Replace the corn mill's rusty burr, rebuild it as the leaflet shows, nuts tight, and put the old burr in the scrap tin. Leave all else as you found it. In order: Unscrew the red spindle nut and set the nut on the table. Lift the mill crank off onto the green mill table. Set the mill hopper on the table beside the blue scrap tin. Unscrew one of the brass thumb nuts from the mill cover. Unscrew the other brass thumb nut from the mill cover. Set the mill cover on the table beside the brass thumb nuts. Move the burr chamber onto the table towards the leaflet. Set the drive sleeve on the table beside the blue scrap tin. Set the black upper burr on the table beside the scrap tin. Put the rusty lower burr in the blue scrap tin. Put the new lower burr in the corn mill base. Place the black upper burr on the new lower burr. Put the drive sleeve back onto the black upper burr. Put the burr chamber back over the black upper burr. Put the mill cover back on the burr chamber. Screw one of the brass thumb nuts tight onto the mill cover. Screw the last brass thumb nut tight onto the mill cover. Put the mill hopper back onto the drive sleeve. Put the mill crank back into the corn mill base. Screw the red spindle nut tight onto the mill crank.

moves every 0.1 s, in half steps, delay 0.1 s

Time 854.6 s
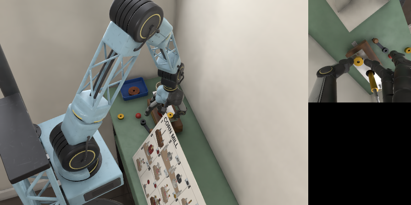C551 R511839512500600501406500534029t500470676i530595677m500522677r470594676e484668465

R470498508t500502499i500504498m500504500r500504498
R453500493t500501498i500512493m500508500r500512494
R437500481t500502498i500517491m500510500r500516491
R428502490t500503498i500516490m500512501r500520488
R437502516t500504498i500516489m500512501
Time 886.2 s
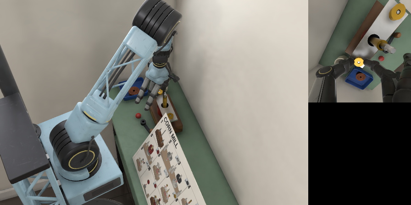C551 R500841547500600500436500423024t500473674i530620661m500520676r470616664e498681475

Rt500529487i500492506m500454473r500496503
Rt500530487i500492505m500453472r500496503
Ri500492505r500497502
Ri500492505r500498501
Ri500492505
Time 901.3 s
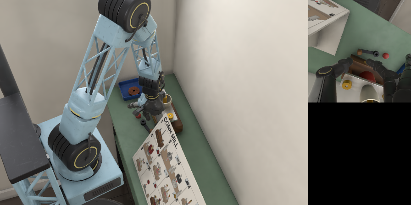C551 R492848506500600500439500579037t500469676i530625657m500529678r470624657e477669477

R498532499500512500500
R498518499
hold
hold
hold
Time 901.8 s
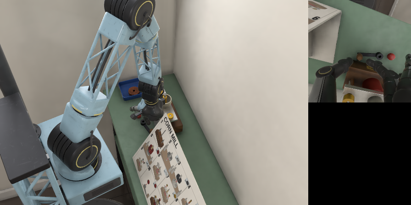C551 R492854506500600500446500584037t500469676i530625657m500529678r470624657e478672482

R500518500
R500538500
R500544500
R498536499
R500520497
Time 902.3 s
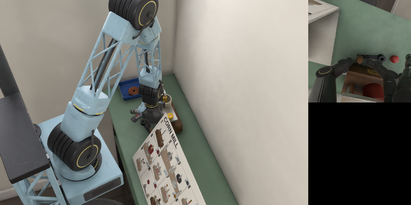C551 R492861506500600500445500584037t500469676i530625657m500529678r470624657e482678489

hold
hold
Rt500503500m500498500
Rt500506500m500495500
Rt500506500m500495500
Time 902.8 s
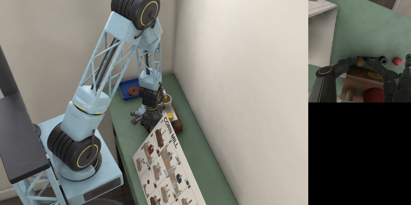C551 R492862506500600500445500584037t500469676i530625657m500529678r470624657e482679490

Rt500506500m500495500
Rt500506500m500495500
Rt500506500m500495500
Rt500506500m500495500
Rt500501500m500498500
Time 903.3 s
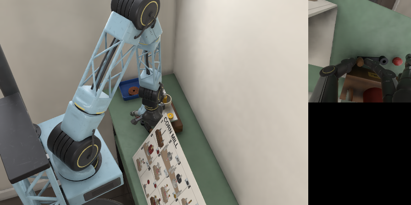C551 R492862506500600500445500584021t500478676i530625657m500522678r470624657e482679490

Rt500510496i500497503m500485494r500497503
Rt500519491i500493506m500471486r500494505
Rt500527487i500493506m500461479r500493506
Ri500492506m500462480r500492506
Ri500492506r500492506
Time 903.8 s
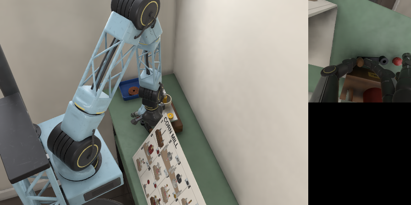C551 R492862506500600500445500584015t500481675i530617663m500519677r470617663e482679490

Ri500492506r500492506
Ri500492505r500492505
R500494500i500492505r500492505
R500474500i500492505r500492505
R500448500i500492505r500492505
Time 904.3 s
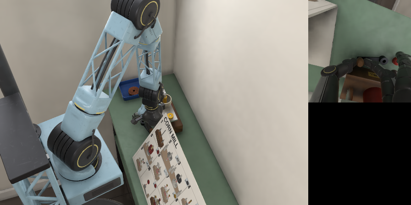C551 R492861506500600500445500584015t500481675i530605671m500519677r470605671e481677488

R503418500500504500500i500492504r500492504
R506398499500510500500
R512388501500514500500e441432398
R518386503500514500500i500497501r500497501e436440404
R528388506499516502500e437452413
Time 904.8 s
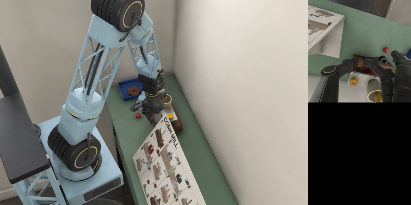C551 R493839506501600500451500587015t500481675i530597675m500519677r470597675e471664470

R539392508499516502500e442464426
R552402513500516503500
R565414520500514503500
R571442522499512502500
R568470522500508500500
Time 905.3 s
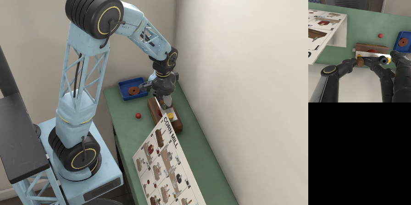C551 R506814509500600500463500593015t500481675i530595676m500519677r470595676e459655453

R547500517500506500500
R523518509
R505518504
hold
hold
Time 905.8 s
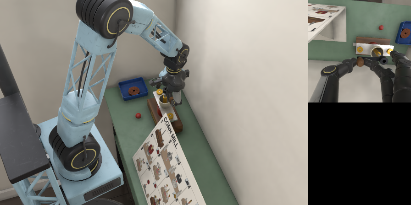C551 R513814512499600500466500594015t500481675i530595676m500519677r470595676e464657456

hold
hold
R501502498500500503500
R501504498503500507500
R501508498
R501510498
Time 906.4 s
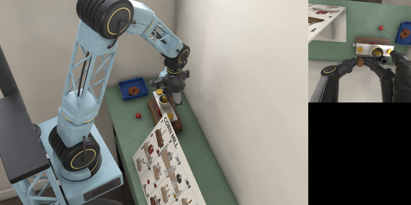C551 R514815512497600501466498594015t500481675i530595676m500519677r470595676e466658455

R498510499
R500510500
R500512500
R500510500
R500506500
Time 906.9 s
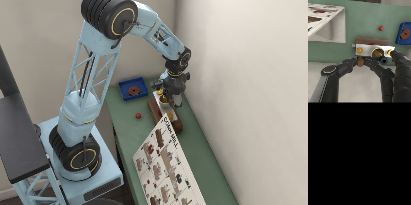C551 R514818512497600501466498594015t500481675i530595676m500519677r470595676e468659457

hold
hold
hold
R500512500
R500526500
R500530500
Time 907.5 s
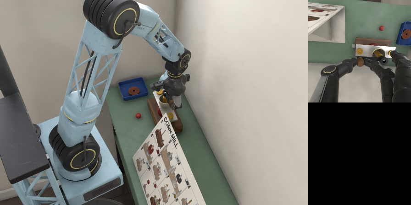C551 R514821512497600501466498594015t500481675i530595676m500519677r470595676e470660458

R501522498
R500512497
hold
hold
hold
Rt500513495m500479492
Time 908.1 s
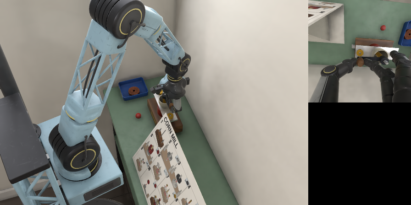C551 R514824512497600501466498594015t500481675i530595676m500519677r470595676e472661460

Rt500499500m500499500
Rm500501500
hold
Rt500500499
Rt500499500m500500499
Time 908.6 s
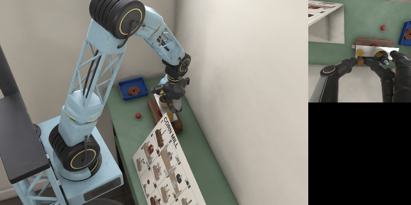C551 R514824512497600501466498594020t500479676i530595676m500522678r470595676e472661460

Rt500495500i500502499m500504500r500502499
Rt500489500i500515492m500509500r500515492
Rt500489500i500517491r500517491
Rt500493500i500516490m500504500r500516490
Rt500498500i500515489r500515490
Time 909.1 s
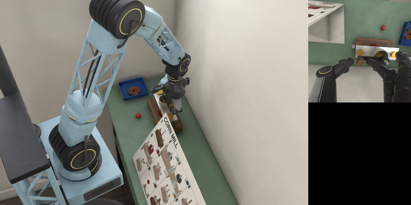C551 R514824512497600501466498594038t500469676i530611668m500530678r470611667e472661460

Ri500513490m500499500r500512491
R500488500t500499500m500501500r500509493
R497468500500496500500i500505496
R485450507500490500500m500501500r500504496
R461446516498484499500r500502498
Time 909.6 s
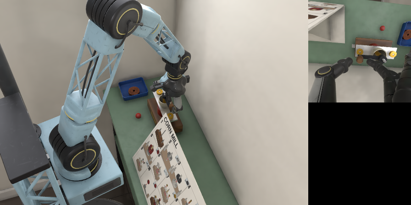C551 R513820512497600501464498593040t500468676i530624657m500531678r470623658e470660458

R439460530498478499500
R419488540498472499500r500503497
R411516544500468500500
R413534545500466500500
R421548541500464500500
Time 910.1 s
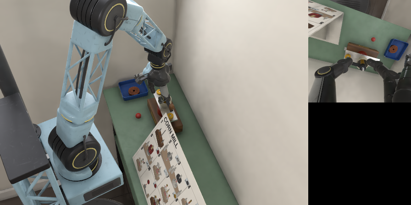C551 R493817522498600500441499581040t500467676i530625657m500531678r470622659e460657459

R427560536501464498500
R438572534501464498500
R446582530501464498500
R458592524503466500500
R468598517503468500500
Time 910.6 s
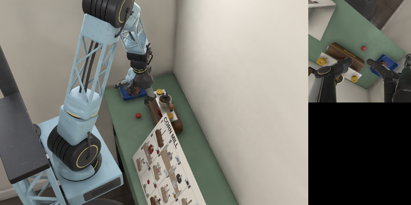C551 R479834529500600499420500560040t500467676i530625657m500531678r470622659e465663472

R479594509503472500500
R488584506501478498500
R495568504501486498500
R499550502503492500500
R501530498
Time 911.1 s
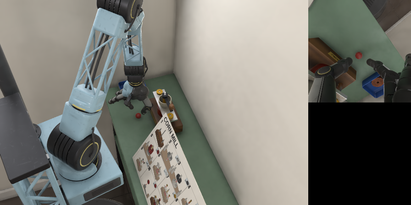C551 R475855532500600499410500544040t500467676i530625657m500531678r470622659e471676494

R501512498
hold
hold
R502516497
R505532496
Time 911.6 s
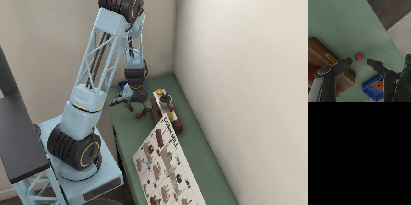C551 R475858532500600501410500543040t500467676i530625657m500531678r470622659e471678497

R504536498
R502528501
R498516499
hold
hold
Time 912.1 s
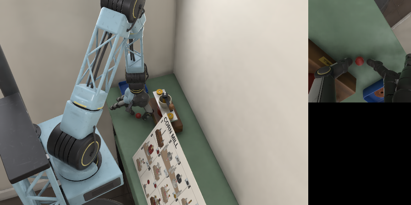C551 R476865531500600500410500543040t500467676i530625657m500531678r470622659e472683503

hold
Rt500501500m500499500r500503497
Rt500504500m500496500
hold
Rt500504500m500496500r500503497
Rt500504500m500496500
Rt500505500m500496500
Rm500496500
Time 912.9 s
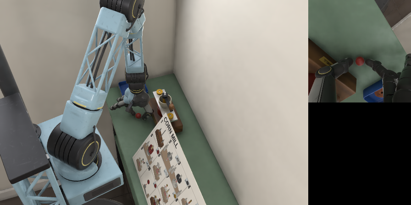C551 R476865531501600500410500543033t500470676i530625657m500526678r470621660e471683503

Rt500505500m500496500
Rt500505500m500496500
Rt500505500m500496500
Rt500505500m500496500
Rt500501500m500499500
